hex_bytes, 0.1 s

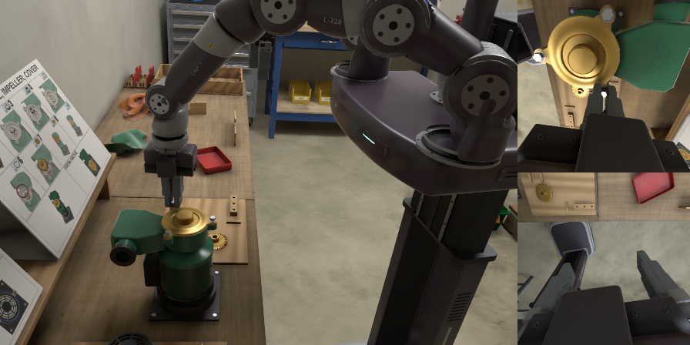R 20 341 1124, 0 100 0, -23 0 97, 94. L -145 513 750, 1 100 0, -100 1 9, 9. Base. Camera 732, 3 50 86, 100 -6 0

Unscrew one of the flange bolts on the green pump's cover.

8008008008008008000008008008007FF7F9540FFF800800800
